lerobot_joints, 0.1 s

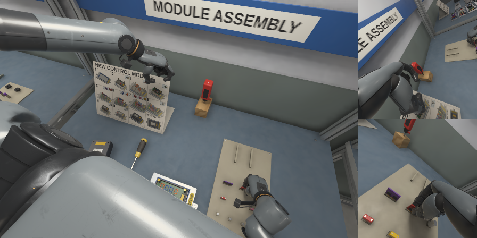R joints -13 44 -51 115 -18 -48 62, 366 -151 902, 0 1 -100, 99 16 0, 0, tips 17 41 124, 24 54 125, 6 55 124, -13 41 62. L joints 14 110 -26 126 110 -33 -16, 487 329 1193, 0 0 -100, -76 65 0, 16, tips 18 -24 108, 26 -69 109, 6 -44 75, -13 -40 67. Torso joints 877. Base. Head 29 56. Camera 113 35 1620, 49 27 -83, 48 -88 0
{"right_j1.pos": -13.4, "right_j2.pos": 44.5, "right_j3.pos": -50.7, "right_j4.pos": 114.7, "right_j5.pos": -17.8, "right_j6.pos": -47.6, "right_j7.pos": 61.9, "right_grip.pos": 0, "right_thumb_x.pos": 16.5, "right_thumb_y.pos": 40.5, "right_thumb_z.pos": 123.6, "right_index_x.pos": 24.1, "right_index_y.pos": 54.4, "right_index_z.pos": 125.1, "right_middle_x.pos": 5.6, "right_middle_y.pos": 54.8, "right_middle_z.pos": 124.3, "right_ring_x.pos": -13.2, "right_ring_y.pos": 40.7, "right_ring_z.pos": 62.0, "left_j1.pos": 14.0, "left_j2.pos": 109.7, "left_j3.pos": -25.8, "left_j4.pos": 125.7, "left_j5.pos": 110.2, "left_j6.pos": -33.4, "left_j7.pos": -15.7, "left_grip.pos": 17, "left_thumb_x.pos": 17.7, "left_thumb_y.pos": -23.7, "left_thumb_z.pos": 107.7, "left_index_x.pos": 26.0, "left_index_y.pos": -69.2, "left_index_z.pos": 109.2, "left_middle_x.pos": 5.6, "left_middle_y.pos": -43.9, "left_middle_z.pos": 74.7, "left_ring_x.pos": -13.1, "left_ring_y.pos": -40.3, "left_ring_z.pos": 66.9, "t1.pos": 876.5, "forward.pos": 0.0, "left.pos": 0.0, "turn_left.pos": 0.0, "pan.pos": 28.9, "tilt.pos": 55.7}

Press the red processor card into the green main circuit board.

{"right_j1.pos": -13.5, "right_j2.pos": 45.4, "right_j3.pos": -50.4, "right_j4.pos": 117.0, "right_j5.pos": -16.9, "right_j6.pos": -49.0, "right_j7.pos": 61.3, "right_grip.pos": 0, "right_thumb_x.pos": 19.4, "right_thumb_y.pos": 59.9, "right_thumb_z.pos": 116.1, "right_index_x.pos": 23.1, "right_index_y.pos": 43.4, "right_index_z.pos": 121.0, "right_middle_x.pos": 5.6, "right_middle_y.pos": 47.3, "right_middle_z.pos": 121.1, "right_ring_x.pos": -13.2, "right_ring_y.pos": 40.7, "right_ring_z.pos": 59.0, "left_j1.pos": 14.0, "left_j2.pos": 109.7, "left_j3.pos": -25.8, "left_j4.pos": 125.7, "left_j5.pos": 110.2, "left_j6.pos": -33.4, "left_j7.pos": -15.7, "left_grip.pos": 17, "left_thumb_x.pos": 17.8, "left_thumb_y.pos": -23.3, "left_thumb_z.pos": 107.7, "left_index_x.pos": 25.6, "left_index_y.pos": -68.6, "left_index_z.pos": 109.6, "left_middle_x.pos": 5.6, "left_middle_y.pos": -43.9, "left_middle_z.pos": 74.8, "left_ring_x.pos": -13.1, "left_ring_y.pos": -40.2, "left_ring_z.pos": 67.0, "t1.pos": 876.6, "forward.pos": -0.2, "left.pos": 0.0, "turn_left.pos": 0.0, "pan.pos": 28.8, "tilt.pos": 55.7}
